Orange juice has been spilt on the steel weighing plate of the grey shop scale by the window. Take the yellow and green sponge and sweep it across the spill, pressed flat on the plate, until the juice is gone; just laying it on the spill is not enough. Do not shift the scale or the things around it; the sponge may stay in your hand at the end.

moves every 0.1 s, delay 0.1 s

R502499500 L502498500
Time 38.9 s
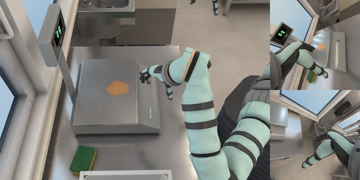C552 R562627443500600500428500569081t513490603i518589604m503589605e635590477 L518644365500600500572500431081t513510603i518411604m503411605e551645293

L495499497500498500500
L483501492499494500500
L472503486499491501500
L464504482499489501500
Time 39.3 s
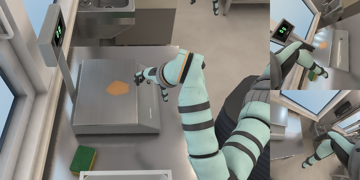C552 R562627443500600500428500569081t513490603i518589604m503589605e635590477 L512645363500600499576499435081t513510603i518411604m503411605e551645293

L460505480499487501500
L459507480499486502500
R502498500 L459509479498486502500
L459510479498486502500
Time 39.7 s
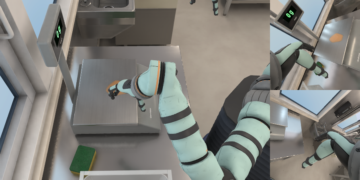C552 R562627443500600500428500569081t513490603i518589604m503589605e635590477 L494648354500600498587499451081t513510603i518411604m503410605e550646294

L460511479498486502500
L461513479498486502500
L463517479499486502500
L465521479499486502500
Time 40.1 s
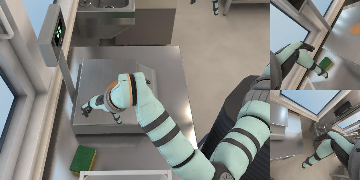C552 R562627443500600500428500569081t513490603i518589604m503589605e635590477 L475655344500600495596498471081t513510603i518411604m503410605e548644296

L469525481498488502500
L473530484498490502500
L479534487499492502500
L485537490500494502500
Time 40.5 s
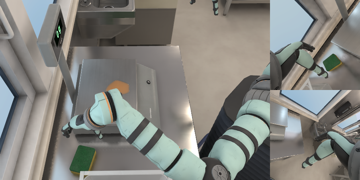C552 R562627443500600500428500569081t513490603i518589604m503589605e635590477 L462668336501600493599498488081t513510603i518411604m503410605e546643298

L490538493500495502500
L494538496500497501500
L498533498
L500525499
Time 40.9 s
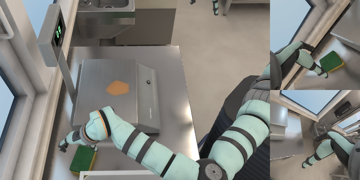C552 R562627443500600500428500569081t513490603i518589604m503589605e635590477 L457686333500600493600499494081t513510603i518411604m503410605e545645299

L502515500
hold
L502498500
hold
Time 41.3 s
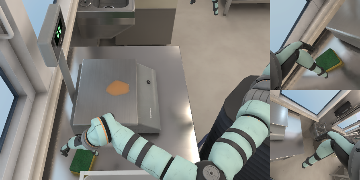C552 R562627443500600500428500569081t513490603i518589604m503589605e635590477 L457692333500600493600500494081t513510603i518411604m503410605e545648298

hold
hold
hold
L503496500
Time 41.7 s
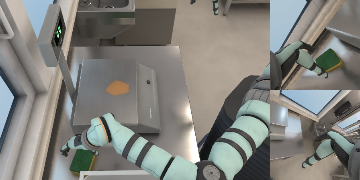C552 R562627443500600500428500569081t513490603i518589604m503589605e635590477 L457692333500600493600500494081t513510603i518411604m503410605e545648298

hold
hold
hold
L501507500
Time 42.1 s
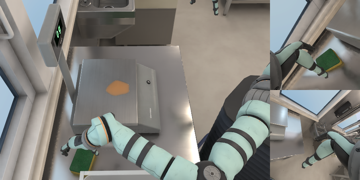C552 R562627443500600500428500569081t513490603i518589604m503589605e635590477 L457691333500600493600500494081t513510603i518411604m503410605e546648298

L500517500
L499521500
L500522500
L501519500
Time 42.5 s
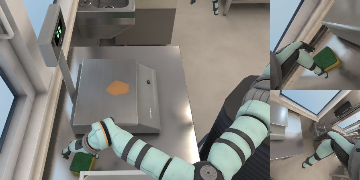C552 R562627443500600500428500569081t513490603i518589604m503589605e635590477 L456699333500600493600500494081t513510603i518411604m503410605e545650299

L502514500
L502507500
hold
hold
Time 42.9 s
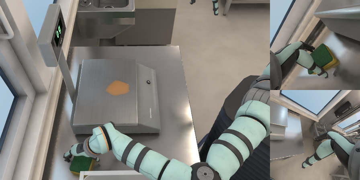C552 R562627443500600500428500569081t513490603i518589604m503589605e635590477 L456705333500600493600500494081t513510603i518411604m503410605e544652299

hold
Lt500495501i500505501m500505500
hold
Li500505501m500505500
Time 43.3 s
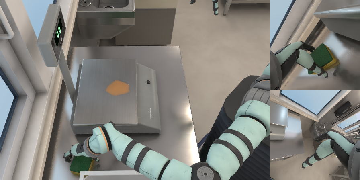C552 R562627443500600500428500569081t513490603i518589604m503589605e635590477 L456705333500600493600500494081t513508604i518414605m503413605e544653299

Lt500494500i500505500m500505500
Lt500494500i500505500m500505500
Lt500495500i500504500m500505500
Lt500495500i500504500m500505500
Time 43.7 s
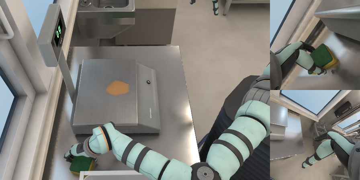C552 R562627443500600500428500569081t513490603i518589604m503589605e635590477 L456705333500600493600500494068t513501604i518421605m504419605e545653299

Lt500494500i500504500m500505500
Lt500494500i500504500m500505500
Lt500494500i500504500m500505500
Lt500494500i500504500m500505500
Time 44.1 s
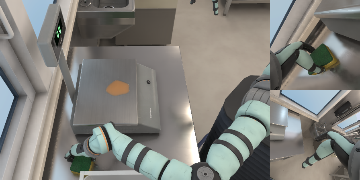C552 R562627443500600500428500569081t513490603i518589604m503589605e635590477 L456705333500600493600500494059t513496604i518425605m504424605e545653299

Li500505500m500505500
Lt500495500m500505500
Lt500495500i500505500m500505500
Lt500494500i500505500m500505500
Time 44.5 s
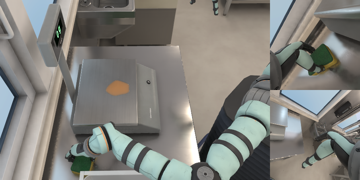C552 R562627443500600500428500569081t513490603i518589604m503589605e635590477 L456705333500600493600500494054t513494604i518428605m504427605e545653299

L502490500m500505500
L502477500i500505500m500505500
L502463499t500499500m500505500
L502452500i500505500m500506500
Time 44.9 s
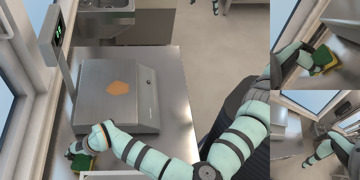C552 R562627443500600500428500569081t513490603i518589604m503589605e635590477 L456699333500600494600500494050t513493604i518431606m504431606e545651299

L504447503i500505500
L507447508t500498500i500505500m500506499
L513454517500499500500t500498500i500505500m500507499
L521464530i500506499
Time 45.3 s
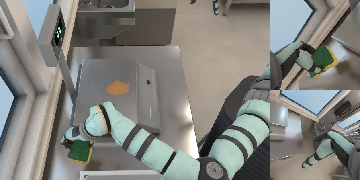C552 R562627443500600500428500569081t513490603i518589604m503589605e635590477 L458677336500600494600500494049t513496604i518435606m504434606e545644299

L526478539499498500500i500506499m500506499
L529490543t499497501i500506500m500506500
L531496544500498499500
L531498545t500497500i500505500m500506499
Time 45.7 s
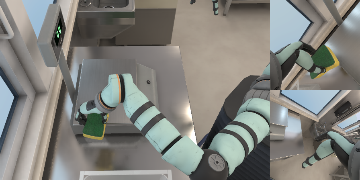C552 R562627443500600500428500569081t513490603i518589604m503589605e635590477 L469669353499600493600501496048t513499604i518439606m504439606e544638301

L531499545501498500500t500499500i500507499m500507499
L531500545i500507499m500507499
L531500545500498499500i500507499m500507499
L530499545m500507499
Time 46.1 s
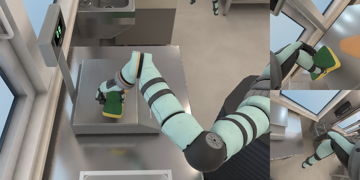C552 R562627443500600500428500569081t513490603i518589604m503589605e635590477 L481670373499600493600501499046t513501604i518443606m503443606e541628308

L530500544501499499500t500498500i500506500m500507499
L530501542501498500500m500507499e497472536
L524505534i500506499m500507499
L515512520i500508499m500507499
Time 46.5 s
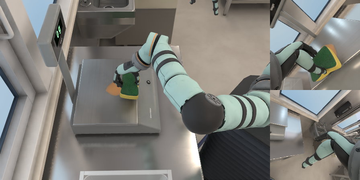C552 R562627443500600500428500569081t513490603i518589604m503589605e635590477 L494671392499600492600501502042t514502604i518447606m503447606e539613323

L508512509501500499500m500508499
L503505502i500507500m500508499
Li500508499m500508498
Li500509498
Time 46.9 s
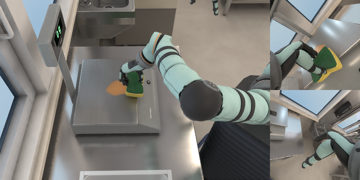C552 R562627443500600500428500569081t513490603i518589604m503589605e635590477 L496675396500600493600500502038t514502604i518451607m503452607e539610330

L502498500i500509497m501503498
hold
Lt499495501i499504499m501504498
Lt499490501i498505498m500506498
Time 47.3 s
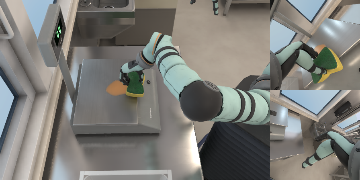C552 R562627443500600500428500569081t513490603i518589604m503589605e635590477 L496675396500600493600500502036t514503604i519456606m504453606e539610330

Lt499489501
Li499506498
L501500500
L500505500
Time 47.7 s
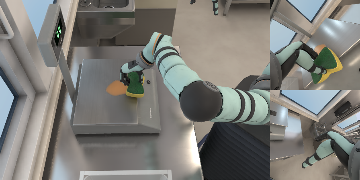C552 R562627443500600500428500569081t513490603i518589604m503589605e635590477 L496675396500600493600500502033t514502604i517457606m503455606e539610330

L500509500
L499510500
L498508500
L494505499
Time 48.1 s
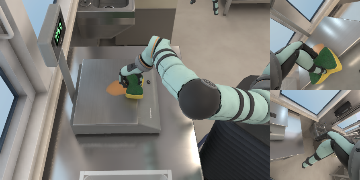C552 R562627443500600500428500569081t513490603i518589604m503589605e635590477 L495679396501600493600500502033t514502604i517457606m503456606e538611331

L487502499
L477501499
L468501499
L462500499
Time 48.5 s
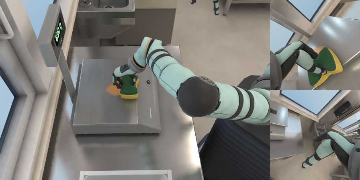C552 R563627443500600500428500569081t513490603i518589604m503589605e635590477 L488680396501600493600499502033t513502604i517458605m503456606e537611333

L461500499
L463500499e493507515
L469500500
L478500502
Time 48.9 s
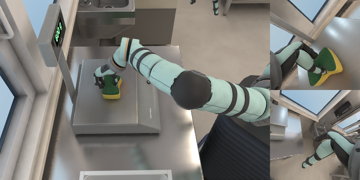C552 R562627443500600500428500569081t513490603i518589604m503589605e635590477 L471680396502600493600498502033t513502604i517458605m503456606e535613339

L488500504
L500500505
L512500505
L523500503
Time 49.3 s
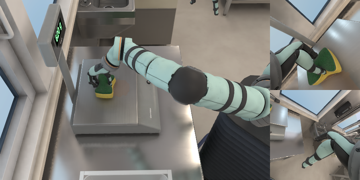C552 R562627443500600500428500569081t513490603i518589604m503589605e635590477 L468680397501600493600499502033t512502604i517458605m503456606e533613343

L533500502
L540500501
L543500500
L541500500e503498490
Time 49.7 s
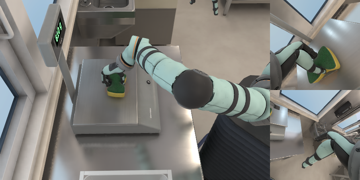C552 R562627443500600500428500569081t513490603i518589604m503589605e635590477 L481680398500600493600500502032t513501604i517457606m503455606e536611339

L535500500e502499493
L525500500e502498497
L516497500e502498499
L509486500e503497497
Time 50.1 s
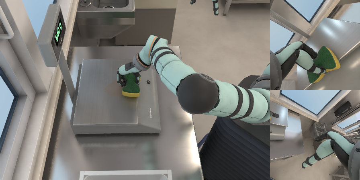C552 R562627443500600500428500569081t513490603i518589604m503589605e635590477 L494680399500600493600500502033t513501604i517457606m503455606e537610334

L506474499e504497494
L509465497e505497490
L516464493
L526470487i500505498
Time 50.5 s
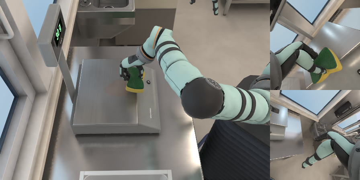C552 R562627443500600500428500569081t513490603i518589604m503589605e635590477 L497669398500600494600500502032t513501604i517457606m503455606e539609330

L534478482
L537484480
L536488482
L528491486
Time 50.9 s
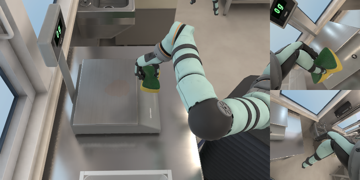C552 R562627443500600500428500569081t513490603i518589604m503589605e635590477 L511660390500600494600500502032t513501604i518457605m503456606e542612319

L519493491
L510496496
L504498499
hold
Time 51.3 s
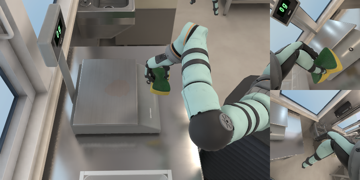C552 R562627443500600500428500569081t513490603i518589604m503589605e635590477 L518658387500600494600500502032t513501604i518458605m503456606e543616315

hold
hold
hold
hold
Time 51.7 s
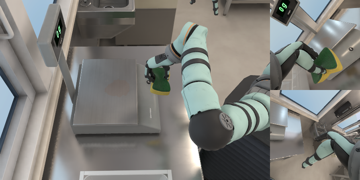C552 R562627443500600500428500569081t513490603i518589604m503589605e635590477 L518658387500600493600500502032t513501604i518458605m503456606e543615315

hold
hold
hold
hold
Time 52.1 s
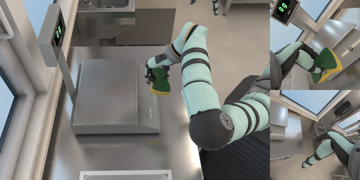C552 R562627443500600500428500569081t513490603i518589604m503589605e635590477 L518658387500600493600500502032t513501604i518458605m503456606e543615315

hold
hold
hold
hold
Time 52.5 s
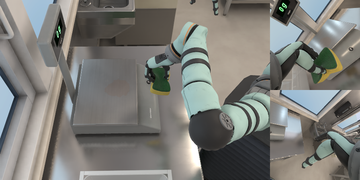C552 R562627443500600500428500569081t513490603i518589604m503589605e635590477 L518658387500600493600500502032t513501604i518458605m503456606e543615315

hold
hold
hold
hold
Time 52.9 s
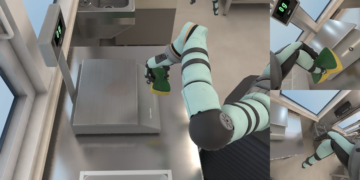C552 R562627443500600500428500569081t513490603i518589604m503589605e635590477 L518658387500600493600500502032t513501604i518458605m503456606e543615315

done
